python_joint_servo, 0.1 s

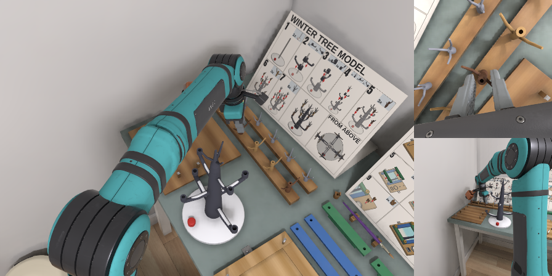R joints 24 11 98 -15 68 -98, 687 -333 50, -4 -24 -97, -98 18 0, 23. Base. Camera 16 -215 925, 58 -1 -81, -2 -100 0
arm.servo_j([0.414, 0.193, 1.712, -0.257, 1.185, -1.718])
arm.gripper.move(0.023)
base.move(0.000, 0.000, 0.000)

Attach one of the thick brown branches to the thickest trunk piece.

arm.gripper.move(0.000)
